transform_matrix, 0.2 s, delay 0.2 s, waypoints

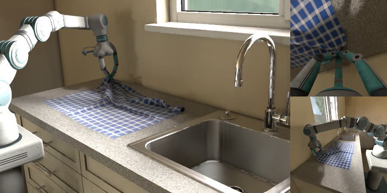R 714 270 74, 9 -7 -99, 85 53 4, 1, tips 0 -10 180, 8 6 179, -10 5 180. Camera -367 -1386 538, 60 75 -29, 77 -63 -5
matrix: -0.527 0.845 0.087 0.714 0.843 0.533 -0.068 0.270 -0.104 0.038 -0.994 0.074; gripper: 0.001; thumb: 0.000 -0.010 0.180; index: 0.008 0.006 0.179; middle: -0.010 0.005 0.180

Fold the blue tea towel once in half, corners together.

matrix: -0.622 0.758 0.198 0.742 0.761 0.644 -0.074 0.318 -0.184 0.105 -0.977 0.028; gripper: 0.030; thumb: 0.000 0.018 0.161; index: -0.024 -0.014 0.152; middle: 0.025 -0.014 0.151
